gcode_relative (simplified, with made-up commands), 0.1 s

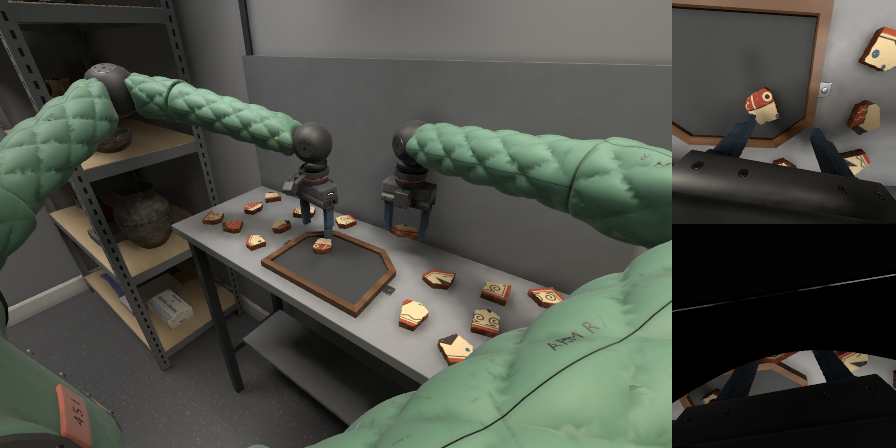R 789 -93 885, 0 0 -100, 8 -100 0, 73. L 691 98 876, 0 0 -100, 17 98 0, 77. Base. Camera 186 -370 1286, 67 54 -51, 62 -79 -2

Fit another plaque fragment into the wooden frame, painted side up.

T1 G91 G1 X-3.8 Y9.5 Z-0.2 A0.0 B0.0 C7.0 S63.6
T2 G91 G1 X15.3 Y22.1 Z-1.2 A0.0 B-0.1 C11.0 S84.2
